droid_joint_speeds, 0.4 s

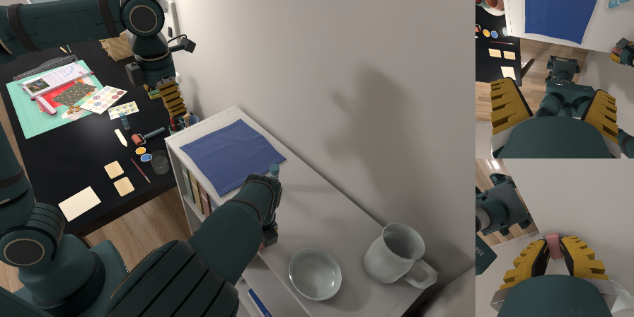R joints -9 25 7 114 -29 51 -43, 484 -107 15, 0 0 -100, 98 -19 0, 17. L joints -16 4 5 92 -19 92 22, 432 170 292, 0 0 -100, 0 -100 0, 87. Torso joints 149. Camera 250 -358 689, 39 55 -74, 80 -60 -2

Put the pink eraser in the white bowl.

[0.03, -0.13, 0.04, -0.10, 0.08, 0.20, -0.13, 0.87, 0.00, 0.00, 0.00, 0.00, 0.00, 0.00, 0.00, 0.00, 0.000]
